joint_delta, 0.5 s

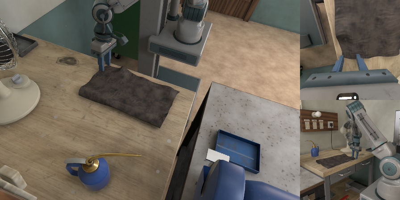R joints 85 37 -49 103 -137 -51 28, -197 -464 17, -1 -15 -99, -3 -99 15, 39. Torso joints 330. Camera 162 -979 590, -16 59 -79, 93 36 8

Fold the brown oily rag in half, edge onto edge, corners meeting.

R508490512515527527476491
